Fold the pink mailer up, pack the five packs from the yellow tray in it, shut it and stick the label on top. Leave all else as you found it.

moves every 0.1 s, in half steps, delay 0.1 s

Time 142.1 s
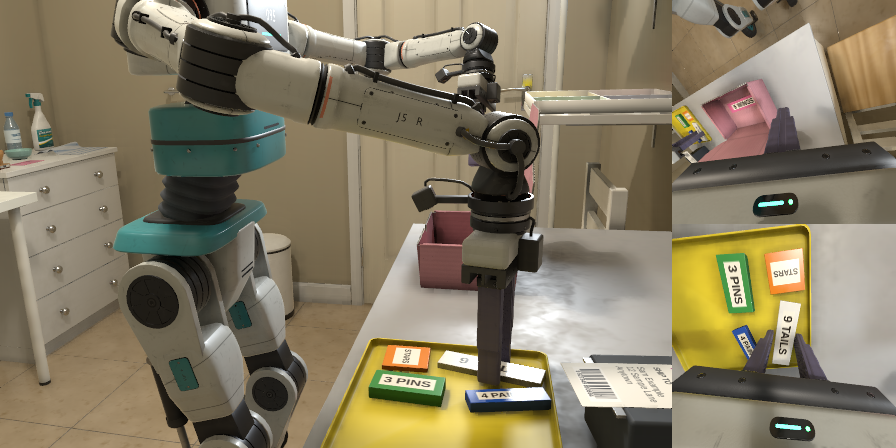C515 R544590407499600499547501588033e472500405 L572554556491594468548532581000e526497632

hold
R500492500500500500492
R500478500e498484495
R499456506500496500500e495474491
R497434516500488500500
R495434537498472499500
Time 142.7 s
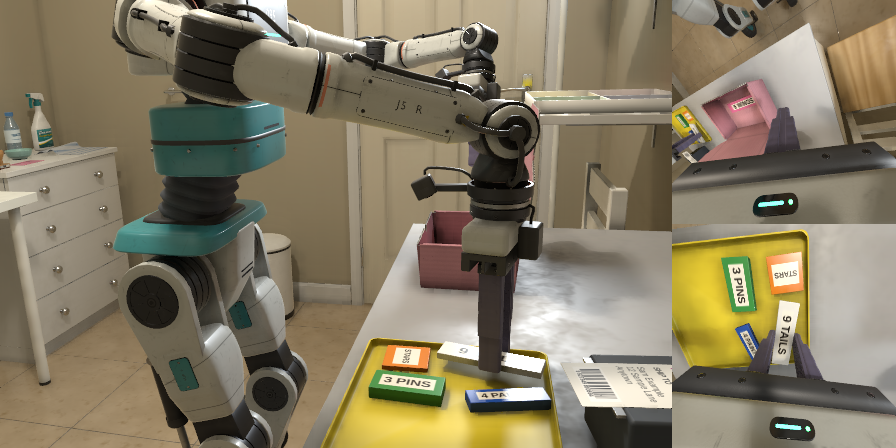C515 R544583408500600499545501589032e471495403 L572553556491594468548532581000e526497632

R493450562496452498500
R491466581496440500500
R490474587496438500500
R491476592496436498500
R491476592496436498500e518486508
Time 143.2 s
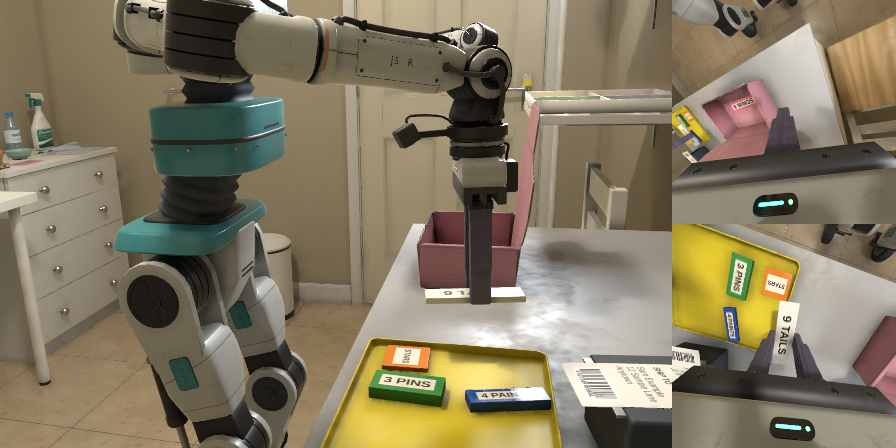C515 R542572425502600496503504600032e471492403 L572554556491594468548532581000e526497632

R491474592496436498500
R491474590496436498500
R502480595496440498500
R520488600496446498500
R537494605496452500500
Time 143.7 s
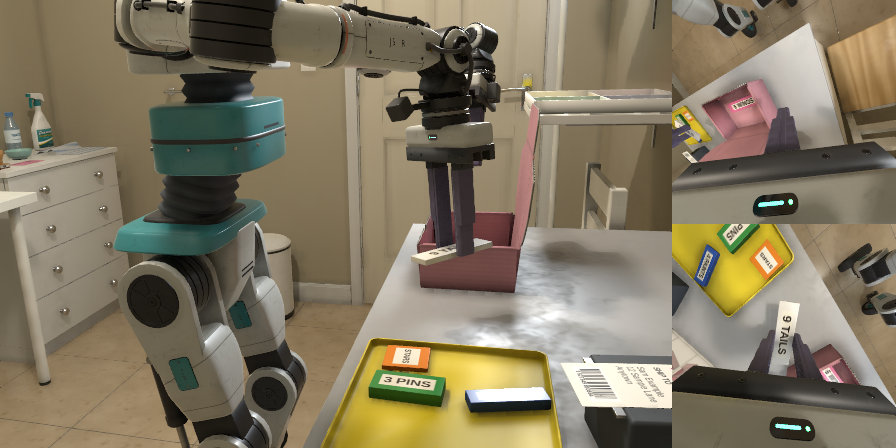C515 R541565450508600494446509583032e478490407 L572554556491594468548532581000e526497632

R547498608496458498500e577500568
R552500607497460497500e574496576
R554500606499458497500e567500581
R554498606499458497500e562502588
R553498608497460497500e554498591
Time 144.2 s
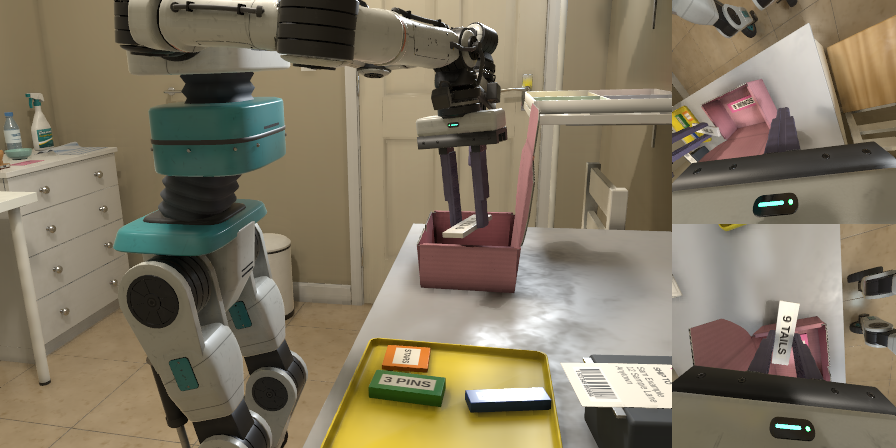C515 R553564479511599494416512553032e498490426 L572553556491594468548532581000e526497632

R547500597497464497500
R538502578499470497500
R526508551499480497500
R514514523
R504512506501498498500
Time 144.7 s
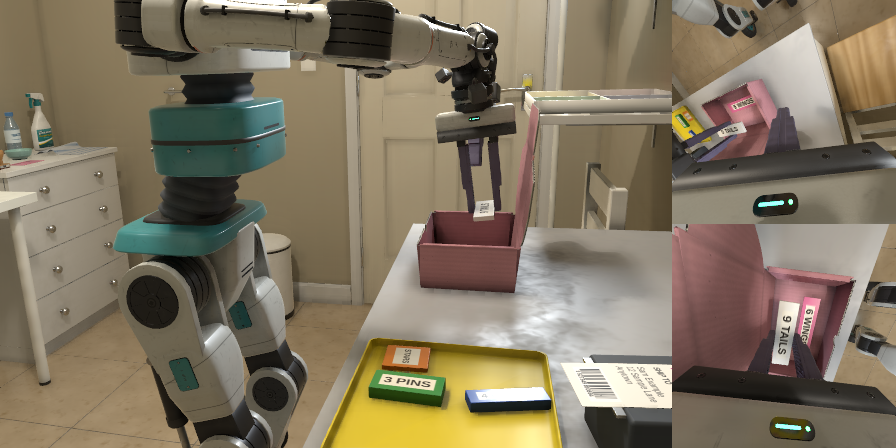C515 R565565503513599495404514524032e509491448 L572554556491594468548532581000e526497632

R501506498
hold
hold
hold
R500522500
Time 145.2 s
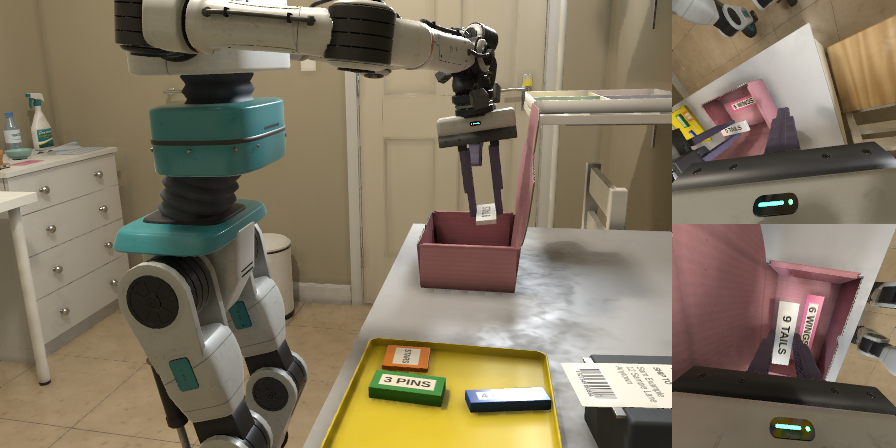C515 R565567503514599496404515524032e509492448 L572554556491594468548532581000e526497632

R501546498
R501564498
R500570500
R502566501
R502554501e496522509
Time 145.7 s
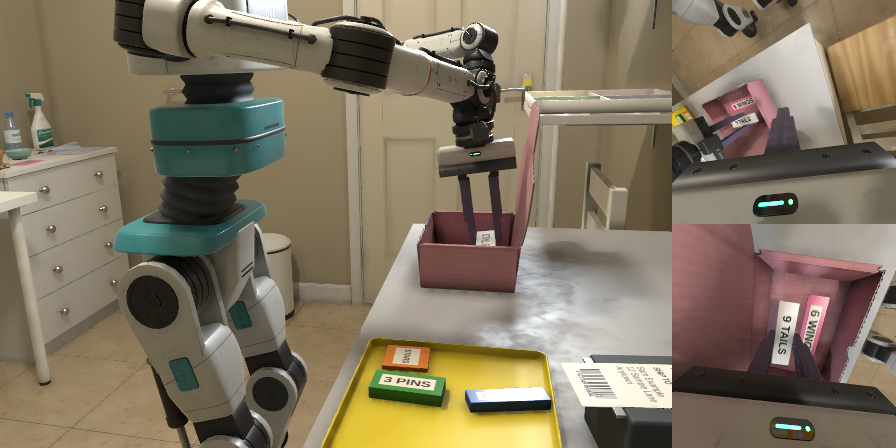C515 R565583503514599496404514524032e508501451 L572554556491594468548532581000e526497632

R500538500e498512506
R500524500
R498514499
R498506499
R500502500
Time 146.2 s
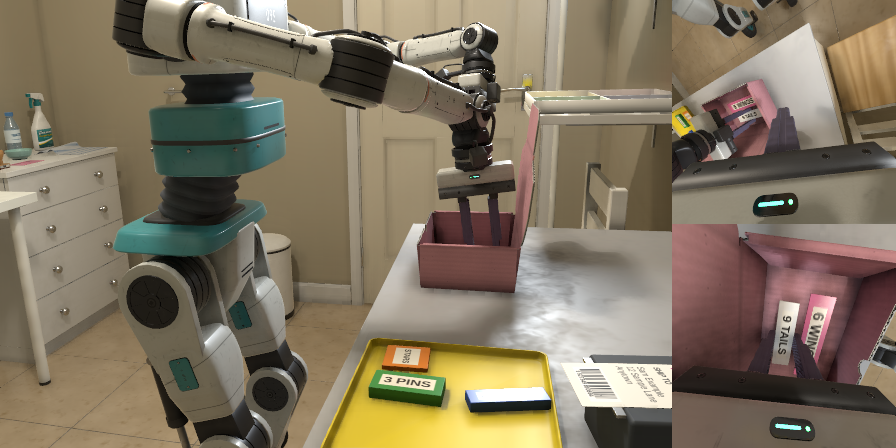C515 R565589503514599496404515524032e508503452 L572554556491594468548532581000e526497632

hold
hold
R500500500500500500514
R500500500500500500511
hold
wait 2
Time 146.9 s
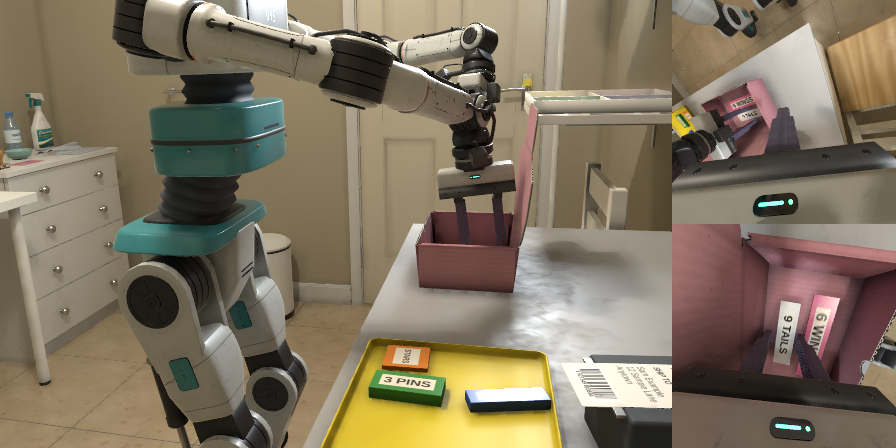C515 R565589503514599496404514524043e508503452 L572554556491594468548532581000e526497632

hold
R500490500
R500468500
R496436498
R487406494
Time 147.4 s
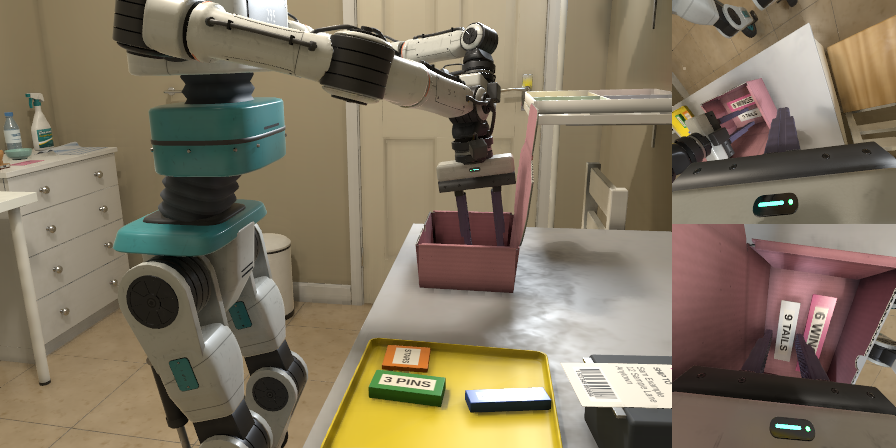C515 R565584503514599496404514524043e508502451 L572554556491594468548532581000e526497632

R470398474501500503500e494444449
R444414443500500504500
R436444411500500504500
R445476385501498507500
R454494371
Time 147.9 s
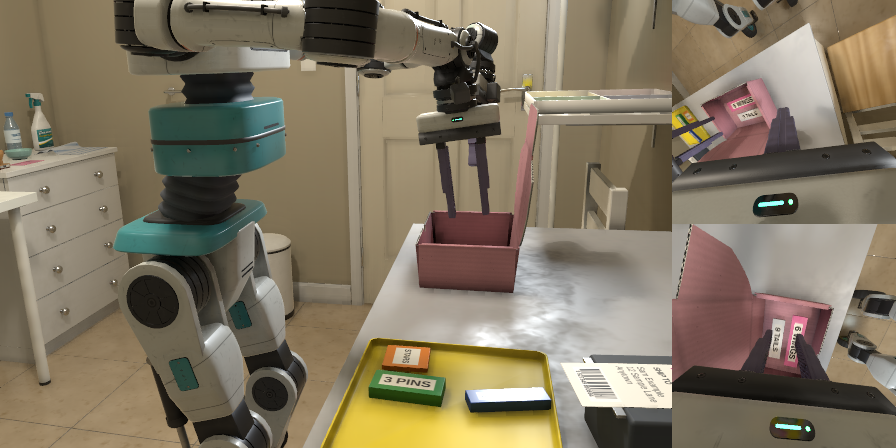C515 R553563488513599497404513524043e503490433 L572554556491594468548532581000e525497632

R453502366501500507500e421488405 L500500500
R448504368501500507500
R445506371501498507500
R441508374501498507500
R439510375499500508500
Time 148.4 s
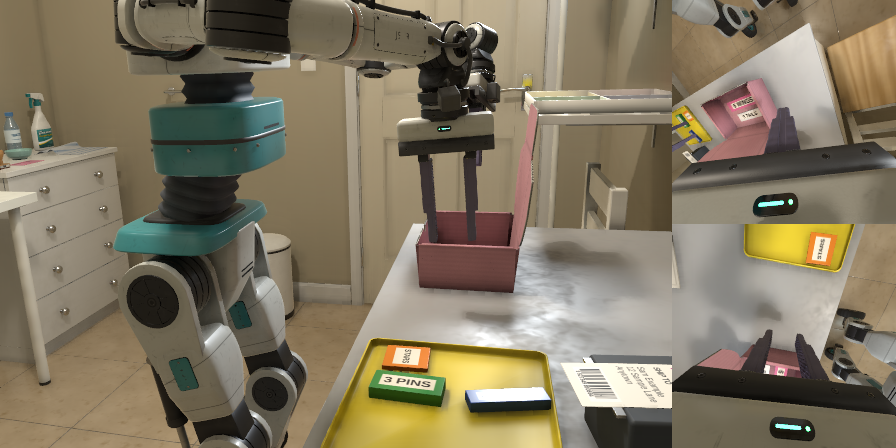C515 R539564452508600499403508522043e480488408 L572554556491594468548532581000e525497632

R436510376499500508500
R435510378501498507500e405492463
R441512389501498507500e420492474
R455516413e444492484
R472518444498500504500 Le502496501
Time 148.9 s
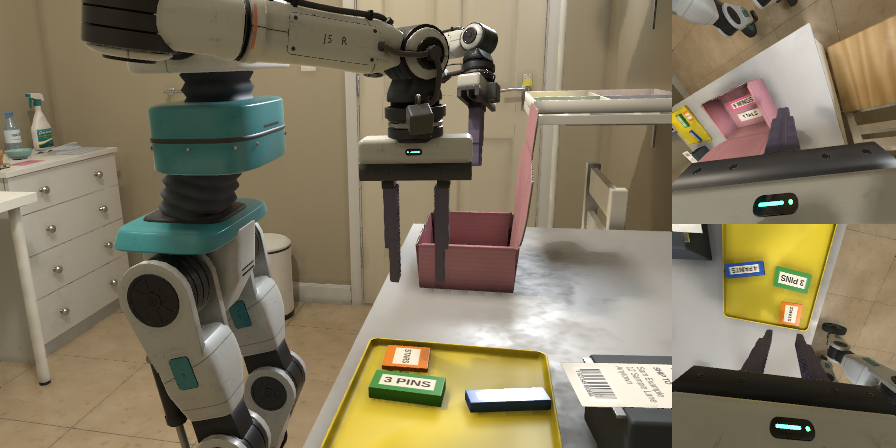C515 R522567419501600500402501521043e451486395 L572554556491594468548532581000e525497632

R489514476
R496512494
R500506500
hold
hold
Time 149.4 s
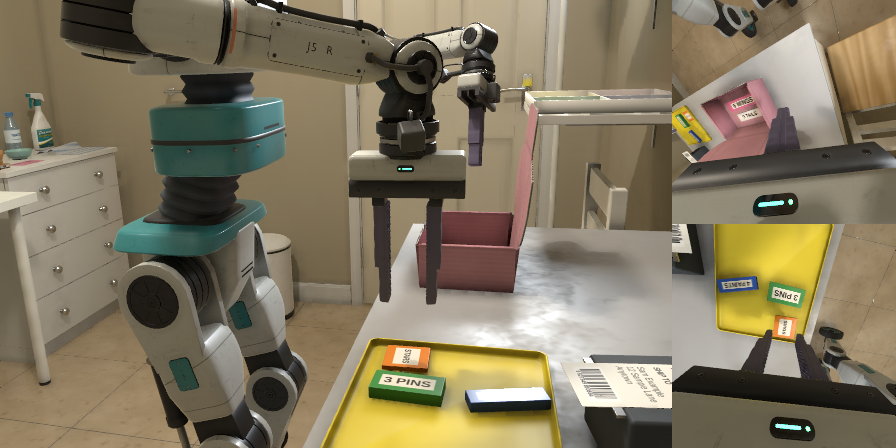C515 R520570416500600499402501521043e450486395 L572554556491594468548532581000e526496632

R500508496500502500527
R499520493
R498538495500502500500
R501550498
R501558498
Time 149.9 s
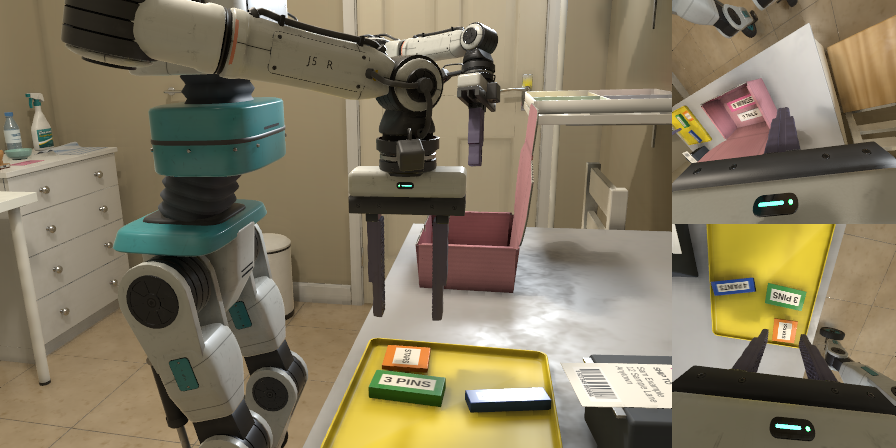C515 R520576414500600499403500523068e450488395 L572554556491594468548532581000e526496632

R498558499
R498548499
R500536500
R502524501
R500516500
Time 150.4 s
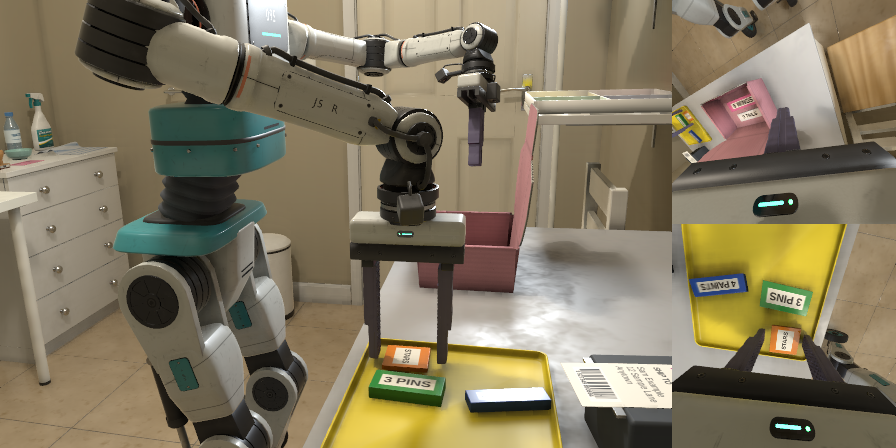C515 R520589414500600499403500523070e453492396 L572554556491594468548532581000e526496632

hold
hold
hold
R500500500500500500474
hold
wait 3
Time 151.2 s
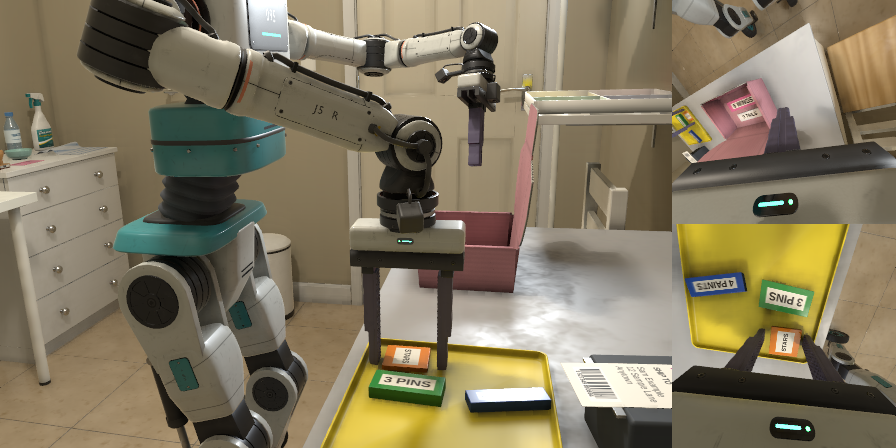C515 R520590414500600499403501523070e453493396 L572554556491594468548532581000e526496632

hold
hold
hold
R500492500
R500478500
R504456506
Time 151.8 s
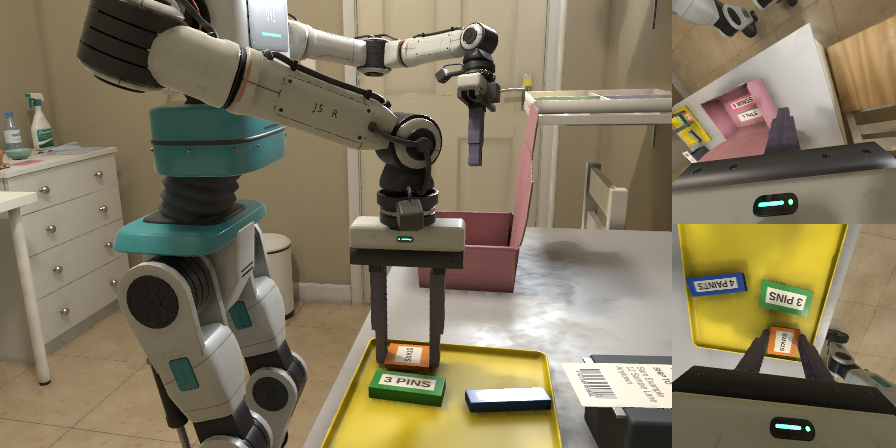C515 R520589414500600499403501523053e453493396 L572554556491594468548532581000e526496632

R512434518
R523432543
R540444578
R553456604e578494525
R559460611500502500500e592494535
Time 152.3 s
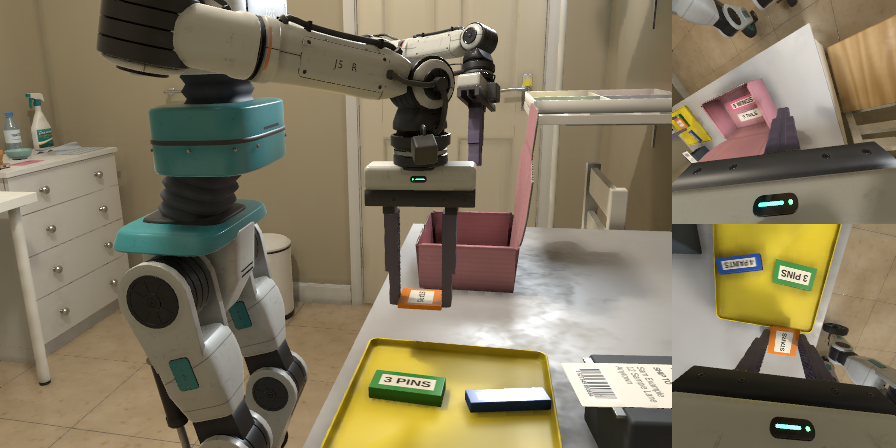C515 R528572430500600499403501523053e462489399 L572553556491594468548532581000e526496632

R558464612e591494542
R554470613e590498550
R551476614e586498557
R547488618e583498564
R543494621
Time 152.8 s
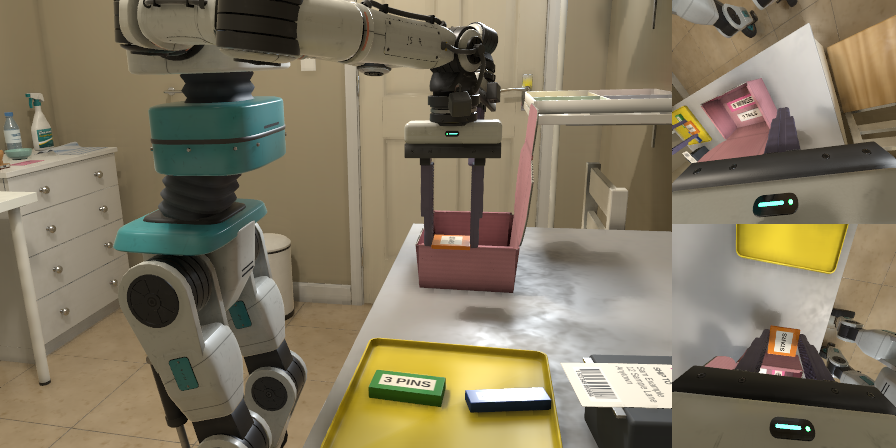C515 R542565458500600499403501524053e482488409 L572554556491594468548532581000e526496632

R543498621
R539500611503502499500
R531502590
R520506559501500498500
R508512527
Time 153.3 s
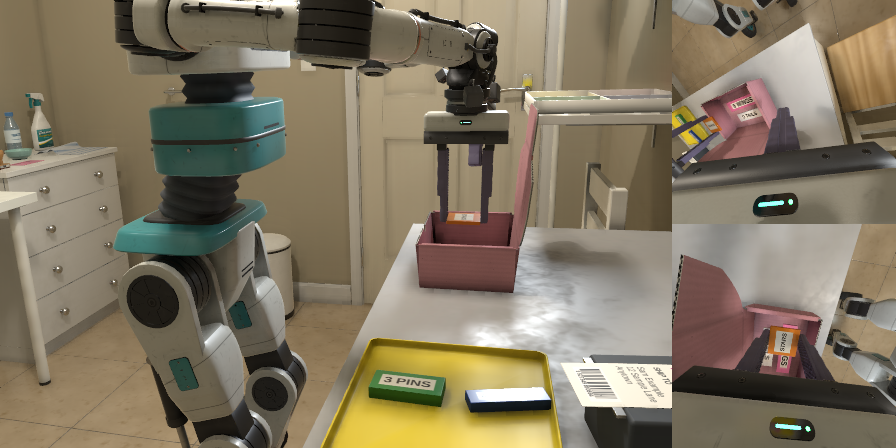C515 R552565487500600499403500524053e501490430 L572554556491594468548532581000e526496632

R502512505
hold
R500502500
hold
hold
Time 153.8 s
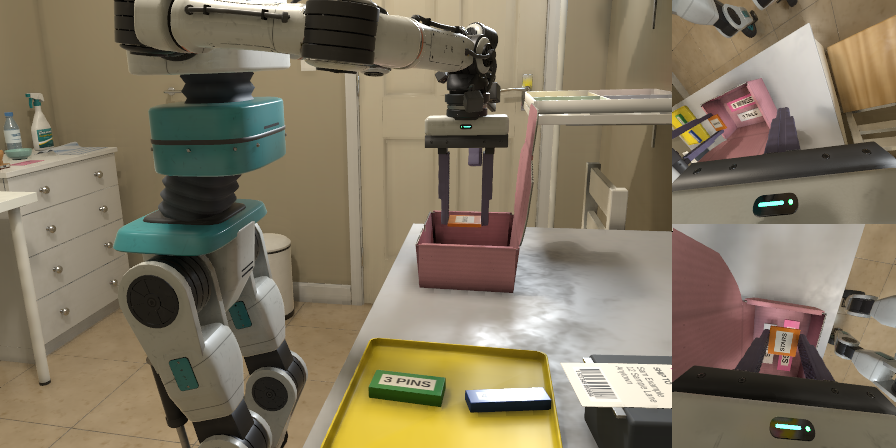C515 R552567489501600500403501524053e502491433 L572554556491594468548532581000e526496632

R497516501
R495534502
R495554502e501520507
R499566502
R500566500
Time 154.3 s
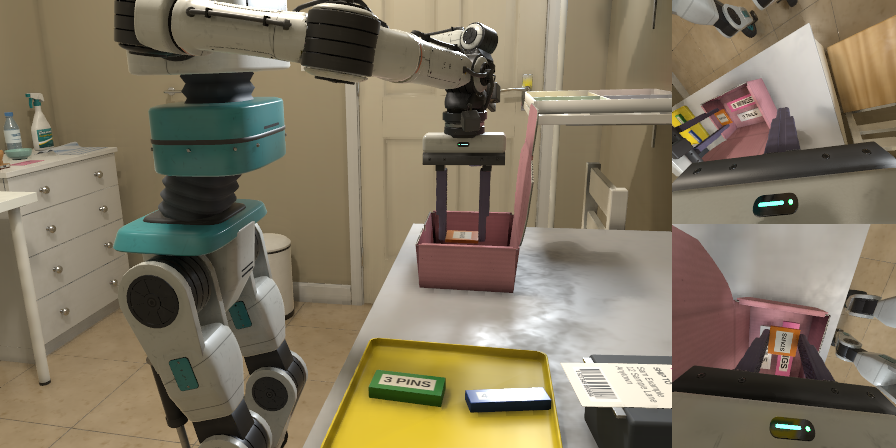C515 R552576490500600499403500524053e502494434 L572554556491594468548532581000e526496632

R500554500
R500538500
R500524500
R502514501
R500508500
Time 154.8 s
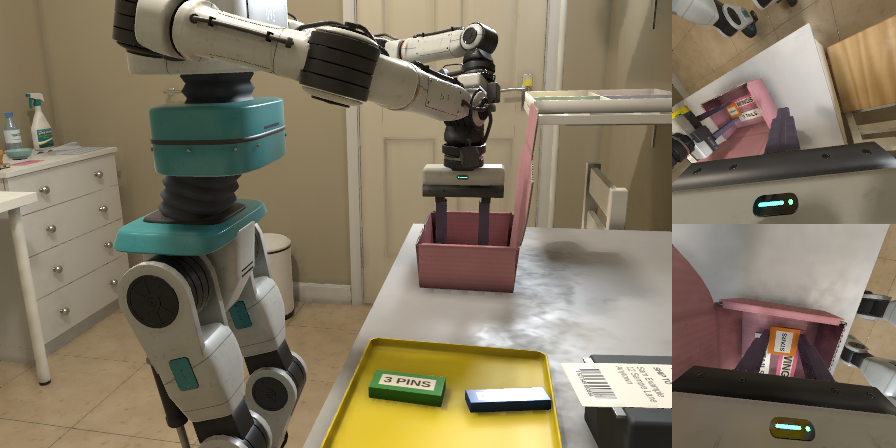C515 R552587490501600500403501524053e502501436 L572554556491594468548532581000e526496632

hold
hold
hold
R500500500500500500514
R500500500500500500510
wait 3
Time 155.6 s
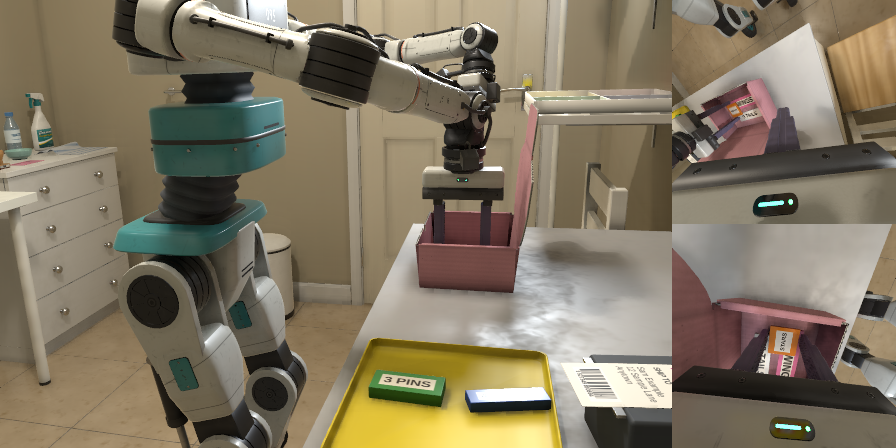C515 R552588490501600500403501524067e502502436 L572554556491594468548532581000e526496632

hold
R500486500
R500464500
R500434496500504500500
R497406486500510500500e501446478
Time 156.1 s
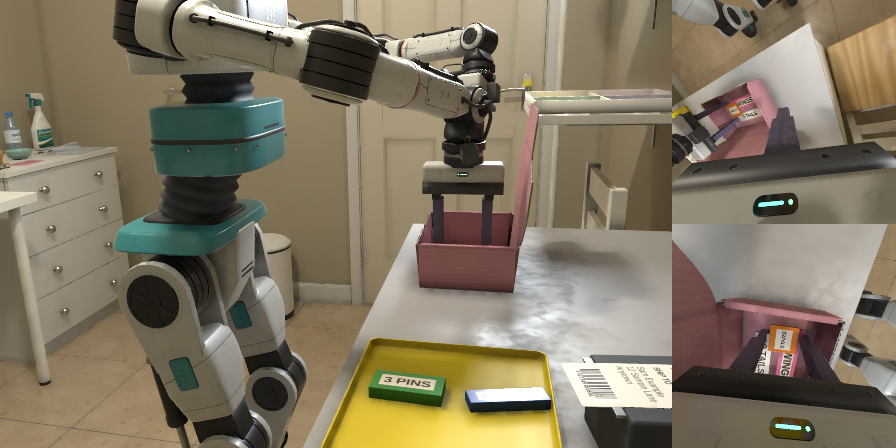C515 R552584490501600500403501524063e502500435 L572554556491594468548532581000e526496632

R491404466499526502500e488444462
R481426437499546502500
R476456415501560503500
R472482405502564501500
R469500401500564500500
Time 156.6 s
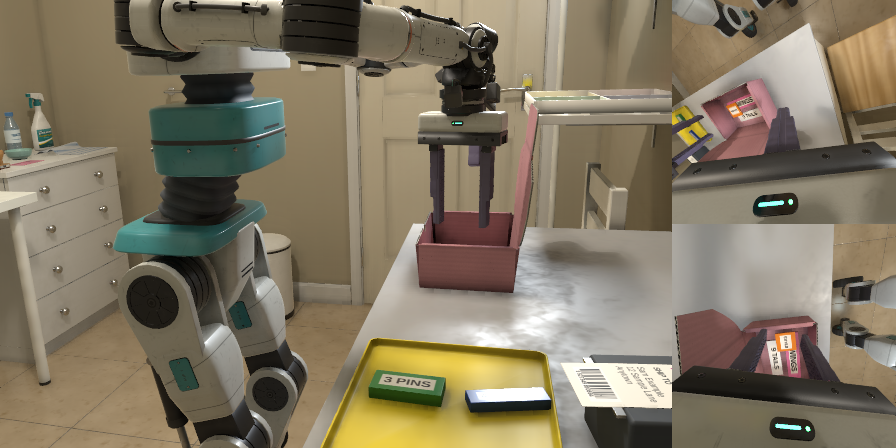C515 R547563474501600500419501559063e492489419 L572554556491594468548532581000e526496632

R465506395499560502500
R462504392499554502500e430496441
R457506388499550502500e419488441
R454506384499548502500
R453506386499548502500
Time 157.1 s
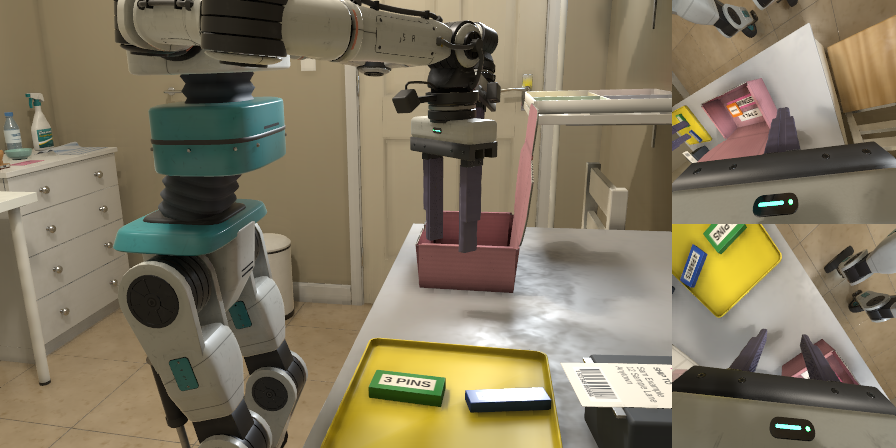C515 R538564448500600499457501590063e476488405 L572553556491594468548532581000e526496632

R453506386500548500500
R455504387500548500500
R455504387499548502500
R453506386499548502500
R458510397500542500500
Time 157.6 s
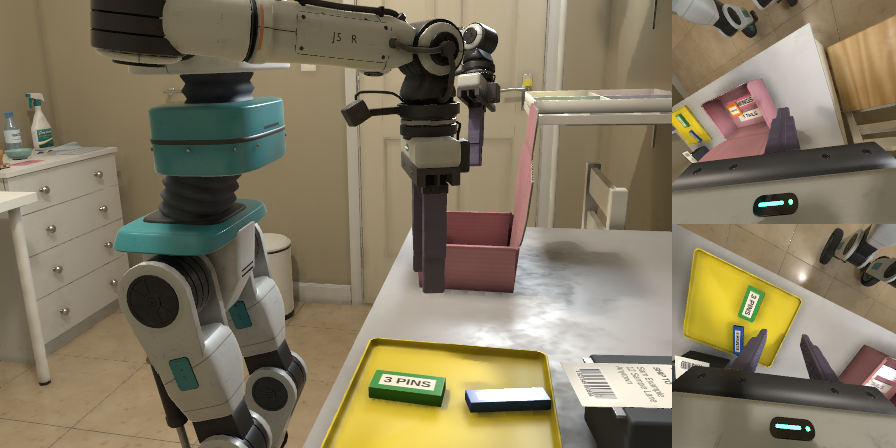C515 R525565416500600500502500600063e454488396 L572554556491594468548532581000e526496632

R466512418498534499500
R479514447497522501500
R492514477
R500512496500502500500
R500506500
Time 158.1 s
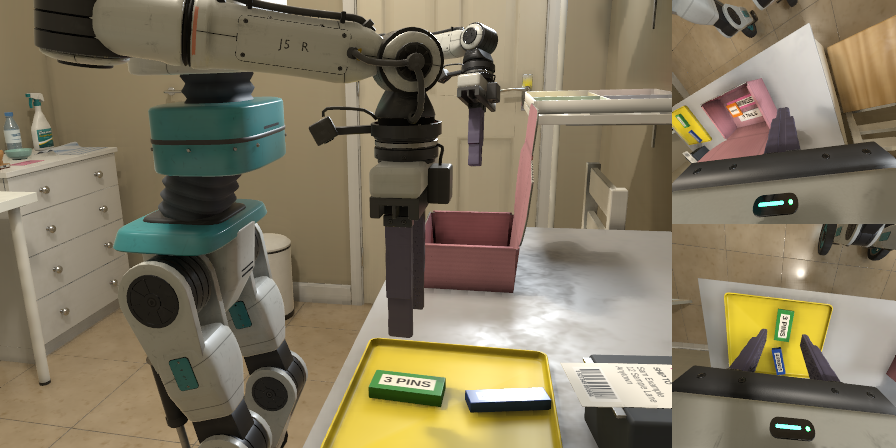C515 R518569398499600500528500596063e444488394 L572554556491594468548532581000e526496632

hold
hold
hold
R500510500500500500497
R500522500
R500538500500500500507e513502501
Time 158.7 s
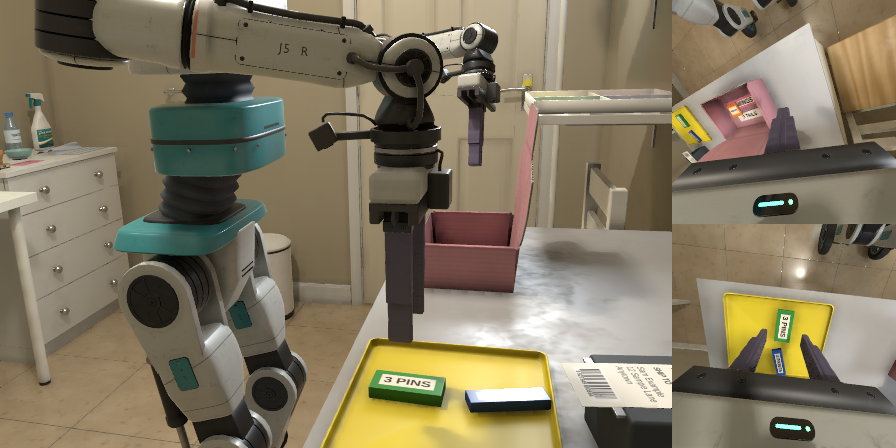C515 R518571398500600500529500596063e444488394 L572554556491594468548532581000e526496632

R501550498
R501556498
R498560499
R500550500
R500536500
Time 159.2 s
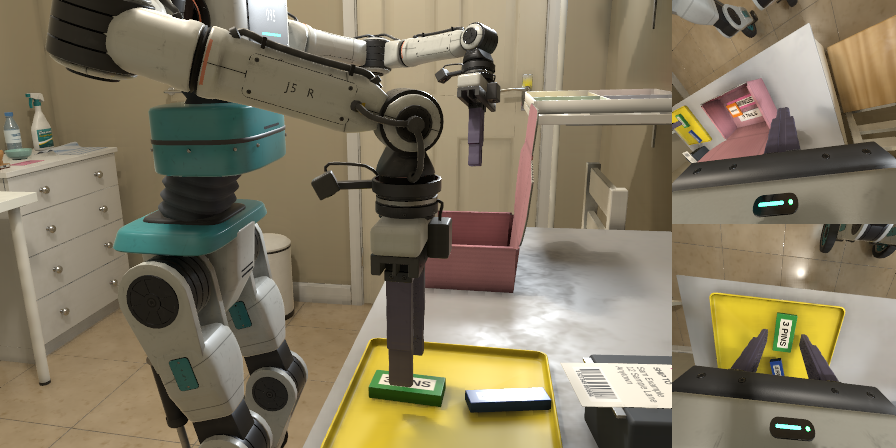C515 R518584397499600500529500596060e447491395 L572554556491594468548532581000e526496632

R499524502
R499514502
R500506500
hold
R500500500
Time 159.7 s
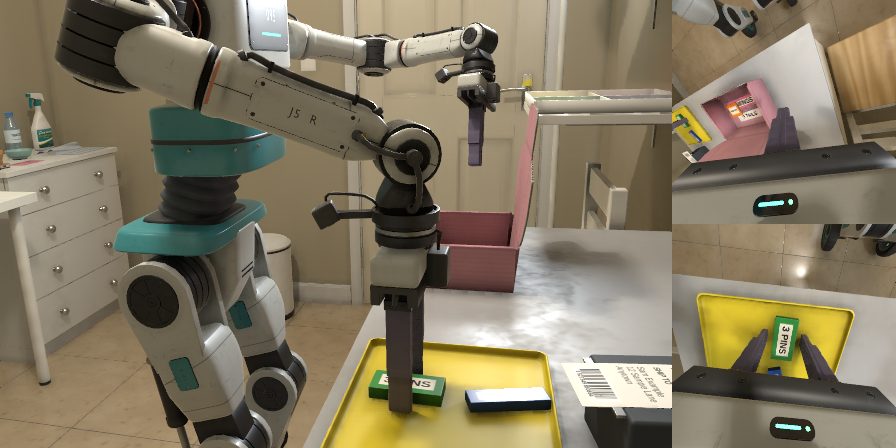C515 R517590398500600500529500596060e448493395 L572554556491594468548532581000e526496632

hold
R500500500500500500470
hold
hold
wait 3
R500498500
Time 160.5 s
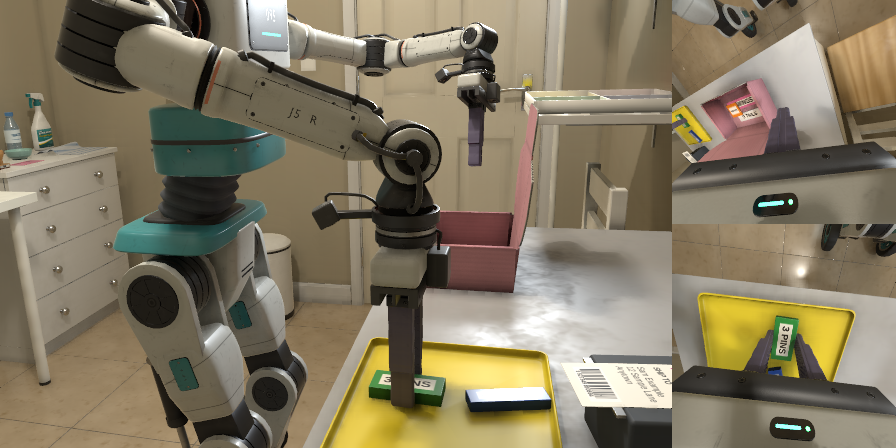C515 R517590398500600500529500596038e448493395 L572554556491594468548532581000e526496632

R500486500
R502468501
R505446513
R514432534
R528440567499498502500
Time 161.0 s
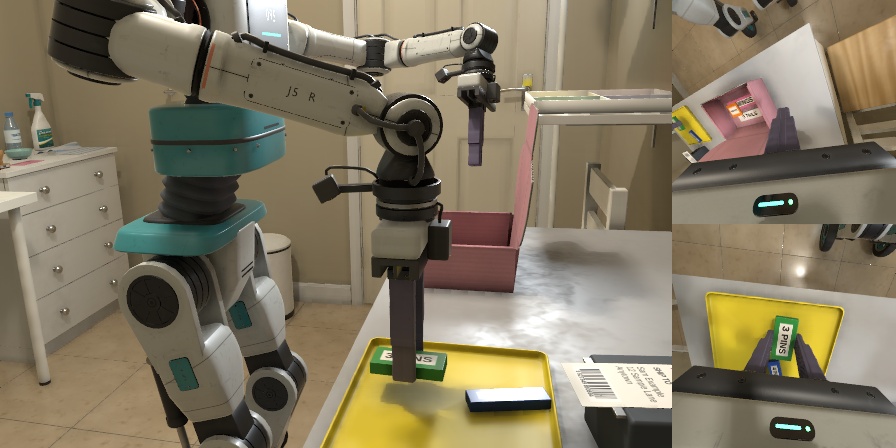C515 R518581400500600500529500596038e447491395 L572554556491594468548532581000e526496632

R541458601e552492510
R546470616499498502500
R546472620500498500500
R545472622
R545472622502498501500
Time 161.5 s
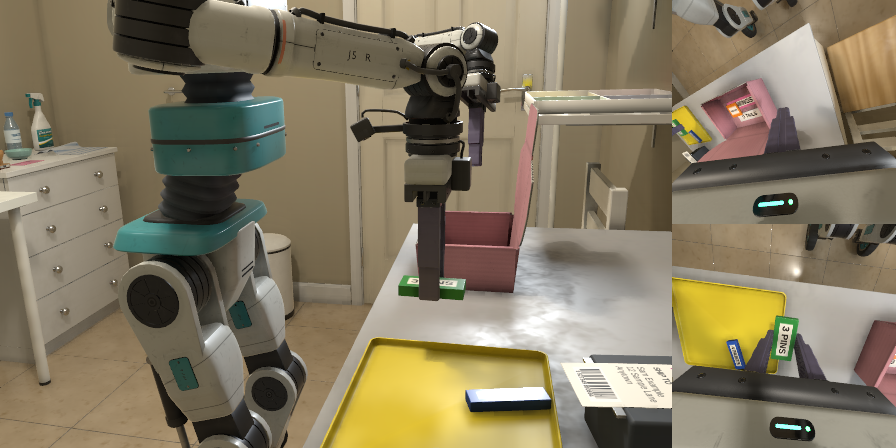C515 R530570428500600499527501596038e460490398 L572554556491594468548532581000e526496632

R546474620e586500544
R547478618503498499500e585494550
R546488620501498498500
R544494624
R544496626
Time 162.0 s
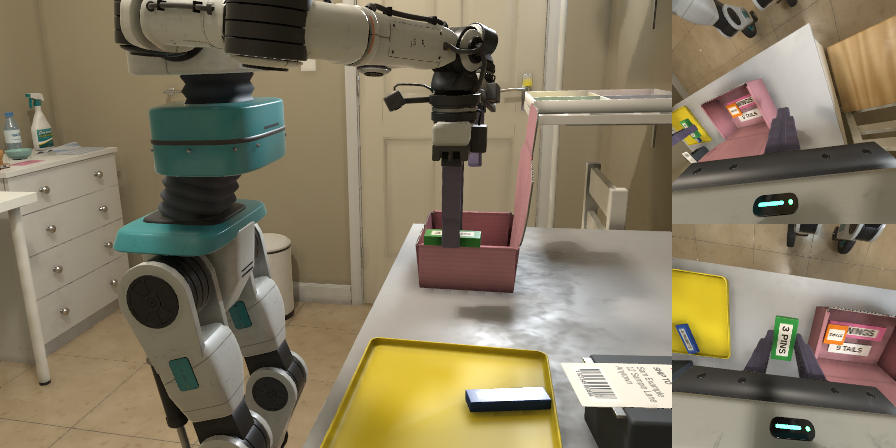C515 R543565462499600499526501597038e484490411 L572554556491594468548532581000e526496632

R542500625501498498500e574506586
R540500624e567502592
R541498622e561500601
R543498623e553500608
R543500621501498498500e544502615
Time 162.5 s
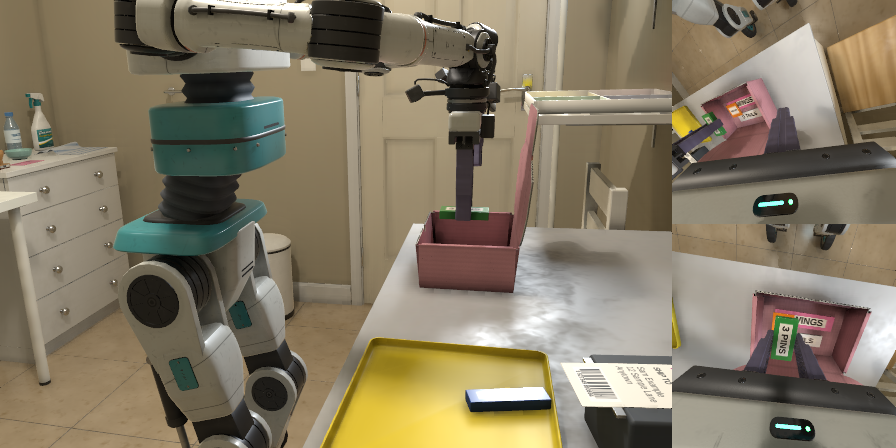C515 R554564496499600499525501597038e504491436 L572554556491594468548532581000e526496632

R536502603e530504602
R526504577e518504580
R515510541e505506539
R506514511e502506512
R502510501
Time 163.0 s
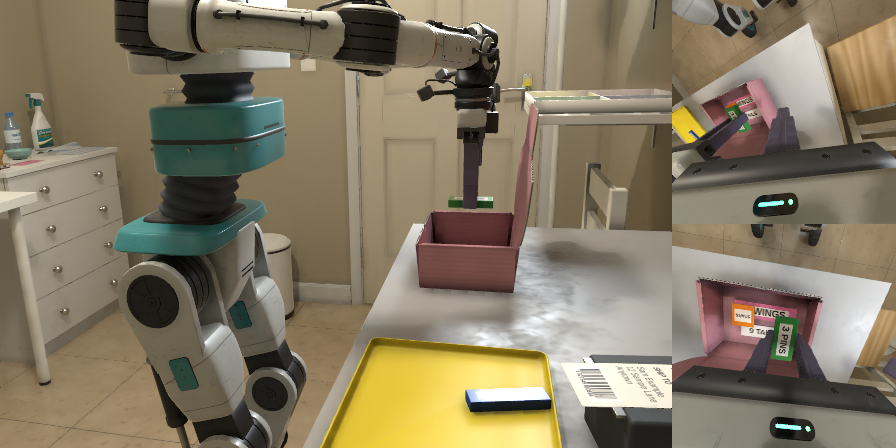C515 R561566517500600499524501597038e512492461 L572554556491594468548532581000e526496632

hold
hold
R500514496
R501532494
R502554496
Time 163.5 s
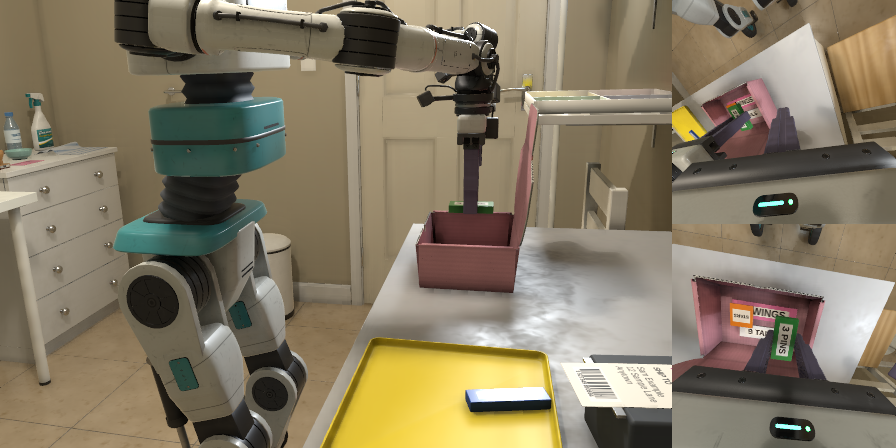C515 R561569516500600499524501597038e511493461 L572554556491594468548532581000e526496632

R500570500
R500568500
R500554500
R500538500
R500524500
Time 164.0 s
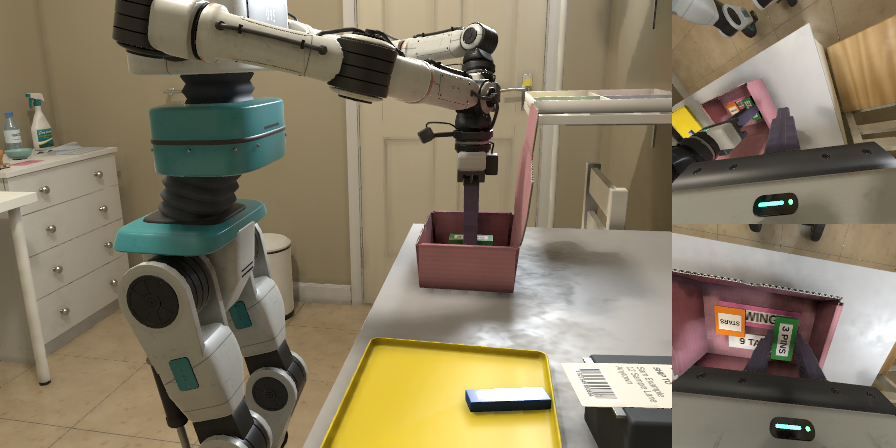C515 R561585516499600499524501597038e510502463 L572554556491594468548532581000e526496632

R500512500
R500506500
hold
hold
hold
R500500500502500501514
